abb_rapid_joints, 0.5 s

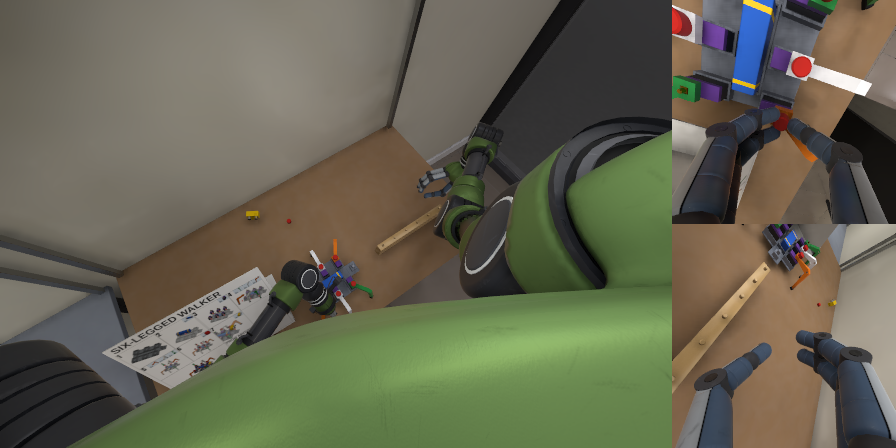R joints 45 25 58 0 -106 -117, 426 -458 183, 1 81 -59, 44 53 73, 27, tips 0 -22 146, 12 21 147, -12 22 147. L joints -50 -18 100 39 -92 76, 186 -10 94, 0 0 -100, -88 -47 0, 7, tips 0 12 145, 12 -13 147, -12 -11 146. Torso joints 845. Base. Camera 87 -20 1006, 36 -12 -93, -32 -95 0
T_ROB_R: MoveAbsJ [45.4,25.5,57.9,0.0,-106.4,-116.7], vmax, fine, tool0;
T_ROB_R: g_MoveTo 26.9;
T_ROB_R: Set_thumb [0.0,-22.5,145.6];
T_ROB_R: Set_index [11.5,21.5,147.2];
T_ROB_R: Set_middle [-11.5,21.6,147.1];
T_ROB_L: MoveAbsJ [-49.7,-17.6,100.3,38.9,-92.2,75.6], vmax, fine, tool0;
T_ROB_L: g_MoveTo 6.9;
T_ROB_L: Set_thumb [0.0,12.1,145.1];
T_ROB_L: Set_index [11.5,-13.0,146.5];
T_ROB_L: Set_middle [-11.5,-10.7,146.3];
Set_torso [845.0];
Set_base [0.0,0.0,0.0];

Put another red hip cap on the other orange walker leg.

T_ROB_R: g_MoveTo 27.1;
T_ROB_R: Set_thumb [0.0,-22.0,145.1];
T_ROB_R: Set_index [11.5,21.6,147.1];
T_ROB_R: Set_middle [-11.5,21.7,147.0];
T_ROB_L: MoveAbsJ [-49.7,-17.6,100.2,38.9,-92.2,75.6], vmax, fine, tool0;
T_ROB_L: g_MoveTo 17.5;
T_ROB_L: Set_thumb [0.0,18.6,145.5];
T_ROB_L: Set_index [11.5,-19.3,146.8];
T_ROB_L: Set_middle [-11.5,-17.8,146.3];
Set_base [0.1,0.1,0.0];
